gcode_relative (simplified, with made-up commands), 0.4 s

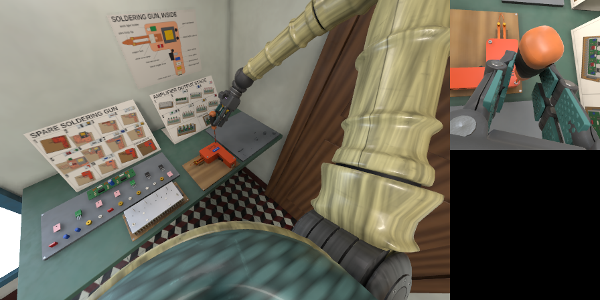R 700 -282 1002, 2 59 -80, 100 -4 -1, 32. Base. Head -27 47. Camera 120 -36 1454, 61 -30 -73, -45 -89 0

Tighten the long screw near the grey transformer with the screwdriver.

G91 G1 X0.2 Y0.3 Z0.9 A-0.1 B-0.1 C-0.9 S0.0
